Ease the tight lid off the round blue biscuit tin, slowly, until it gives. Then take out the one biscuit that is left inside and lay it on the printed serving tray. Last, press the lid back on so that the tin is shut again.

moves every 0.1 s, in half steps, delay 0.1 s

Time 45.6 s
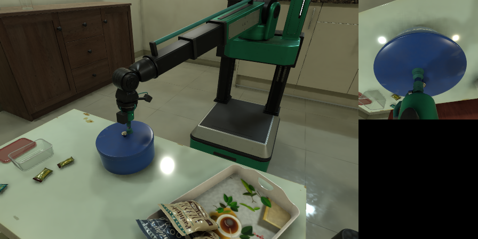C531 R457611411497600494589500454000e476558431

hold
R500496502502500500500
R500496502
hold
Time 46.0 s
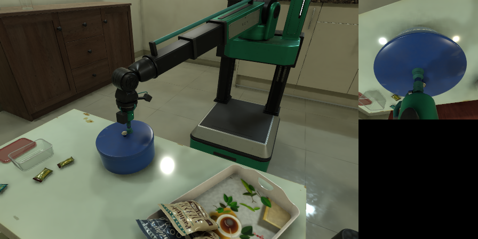C531 R457611411498600496589500454000e476557431

R500494500502500498500
hold
hold
hold
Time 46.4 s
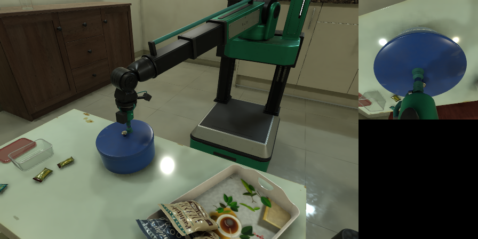C531 R457610411499600497589500454000e475557430

R500496500500500500500
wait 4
R500498500500500500500
hold
R500500500502500500500
R500502500
R500504500
R500504500502500500500
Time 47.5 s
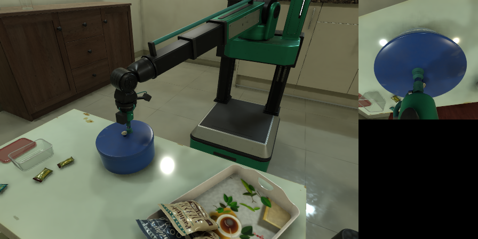C531 R457611411499600498589500454000e475557430

R500504500
R500506498504500498500
R500506500
R500506500
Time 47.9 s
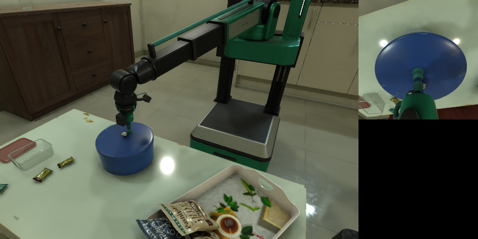C531 R457613411500600500589500454000e475559429

R500504500502500500500
hold
R500502500502500498500
hold
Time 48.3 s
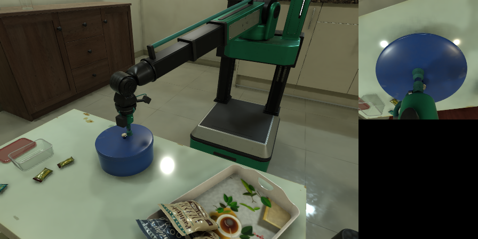C531 R457613411500600500589500454000e474560428

R500498500500500500500
R500494500
R500476500
R500460500
R500464500498500500500
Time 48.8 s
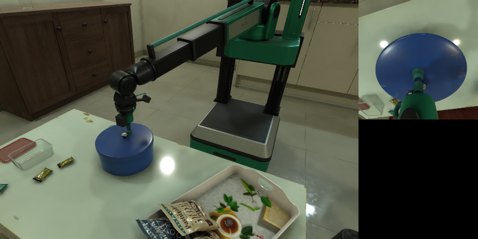C531 R457612411500600501589500454000e474558428

R500478500
hold
hold
R500496500
